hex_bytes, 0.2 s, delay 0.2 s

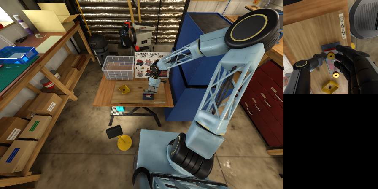R 114 740 575, 0 100 0, -29 0 -96, 25, tips 0 -25 176, 30 23 178, 0 23 178, -30 22 178. Camera 871, 0 82 57, 100 0 0

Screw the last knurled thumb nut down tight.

8008008007FF8008FCF4A8008147F38007ED8038007F47F88007EE7FD
